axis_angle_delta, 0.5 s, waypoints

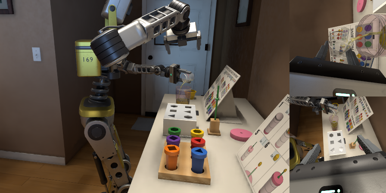R 327 -240 1212, 37 69 -63, 93 -34 17, 110. L 492 101 1023, 68 -72 -10, 11 24 -97, 48. Base. Camera 4 -1140 1274, 17 95 -27, 98 -18 1

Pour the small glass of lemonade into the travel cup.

right position: 0.0 0.0 0.0
left position: -0.9 -0.1 0.3; rotation: 0.17 -0.99 0.00 14.3; gripper: 4.0
base: 0.0 0.0 0.0
